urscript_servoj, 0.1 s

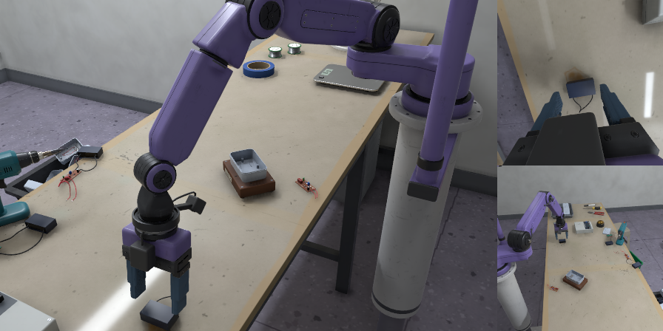R joints -5 -63 70 71 8 30 -31, 308 488 51, -1 17 -98, 100 4 0, 68. Camera -83 890 634, 41 -74 -53, -88 -47 -2
servoj([-0.0943, -1.0941, 1.2164, 1.2445, 0.1433, 0.5268, -0.5399])
rq_move(70)

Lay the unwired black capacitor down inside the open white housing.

servoj([-0.1082, -1.0755, 1.2730, 1.2138, 0.1518, 0.5005, -0.5541])
